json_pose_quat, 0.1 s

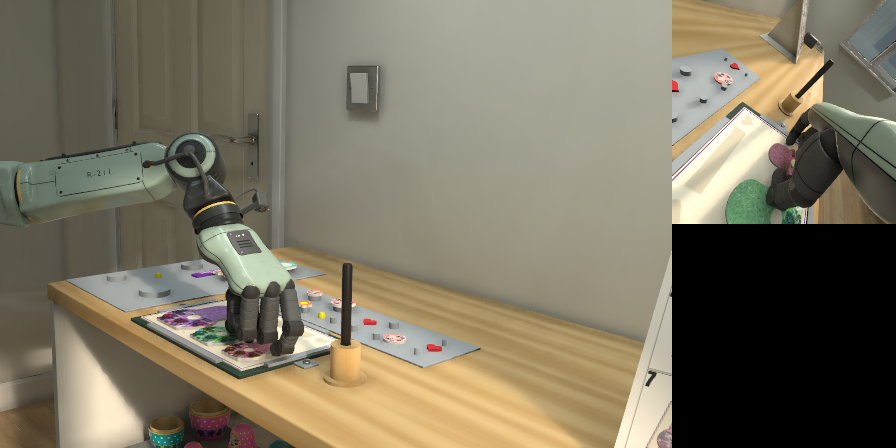R 336 -564 806, 1 0 -100, -34 -94 0, 28, tips 22 23 130, 22 88 131, 8 53 82, -14 49 72. Camera -414 -1090 1140, 86 48 -18, 49 -87 3
{"arm": {"position": [0.336, -0.564, 0.806], "rotation": [0.001, -0.985, 0.172, -0.003], "gripper": 0.028, "thumb": [0.022, 0.023, 0.130], "index": [0.022, 0.088, 0.131], "middle": [0.008, 0.053, 0.082], "ring": [-0.014, 0.049, 0.072]}}

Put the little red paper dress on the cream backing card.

{"arm": {"gripper": 0.033, "thumb": [0.021, 0.020, 0.133], "index": [0.021, 0.093, 0.134], "middle": [0.008, 0.052, 0.088], "ring": [-0.014, 0.049, 0.078]}}
